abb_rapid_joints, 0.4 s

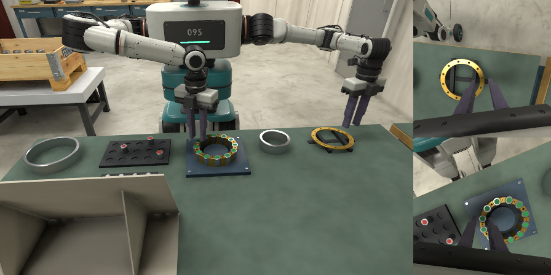R joints 102 13 -104 112 -83 75 -55, 336 1 930, 0 0 -100, 47 88 0, 29. L joints 123 110 -117 110 82 -98 19, 277 546 928, 0 0 -100, -28 96 0, 34. Torso joints 380. Base. Camera 1078 24 1405, -84 1 -55, 2 100 -2
T_ROB_R: MoveAbsJ [101.9,12.6,-104.1,111.8,-83.2,75.1,-54.8], vmax, fine, tool0;
T_ROB_R: g_MoveTo 28.7;
T_ROB_L: MoveAbsJ [122.9,110.3,-116.7,110.5,81.5,-97.9,18.5], vmax, fine, tool0;
T_ROB_L: g_MoveTo 34.0;
Set_torso [380.1];
Set_base [0.0,0.0,0.0];

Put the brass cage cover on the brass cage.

T_ROB_R: MoveAbsJ [103.2,21.5,-103.3,110.1,-81.3,77.9,-65.5], vmax, fine, tool0;
T_ROB_R: g_MoveTo 25.8;
Set_base [-0.1,0.0,0.0];
